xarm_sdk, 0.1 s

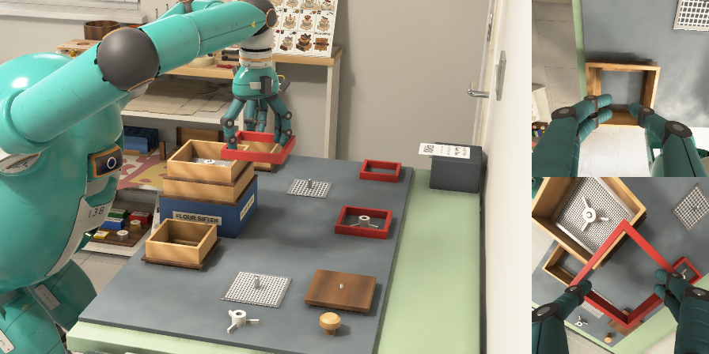R 479 -33 202, 1 -1 -100, 71 71 0, 87, tips 0 -49 146, 12 55 148, -12 55 148. L 375 343 92, 0 0 -100, 0 -100 0, 22, tips 0 20 145, 12 -19 147, -12 -19 146. Base. Camera 832 -1354 688, -23 90 -38, 97 25 1
right.set_servo_cartesian([478.6, -33.2, 202.1, 179.9, 0.6, 134.9])
right.set_gripper_position(585)
right.move_thumb(0.0, -49.0, 146.0)
right.move_index(11.5, 55.0, 147.8)
right.move_middle(-11.5, 54.8, 147.6)
left.set_servo_cartesian([374.7, 342.6, 92.0, 179.8, 0.2, 0.1])
left.set_gripper_position(149)
left.move_thumb(0.0, 20.2, 145.3)
left.move_index(11.5, -19.2, 146.6)
left.move_middle(-11.5, -18.8, 146.5)
base.move(0.0, 0.0, 0.0)

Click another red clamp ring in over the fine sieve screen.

right.set_servo_cartesian([425.4, -17.1, 200.0, 180.1, 0.2, 134.9])
right.set_gripper_position(850)
right.move_thumb(0.0, -74.2, 140.9)
right.move_index(11.5, 74.6, 142.8)
right.move_middle(-11.5, 74.4, 142.7)
left.set_servo_cartesian([374.6, 342.8, 92.8, 179.8, 0.1, 0.1])
left.move_thumb(0.0, 19.7, 145.3)
left.move_index(11.5, -19.8, 146.7)
left.move_middle(-11.5, -18.6, 146.2)
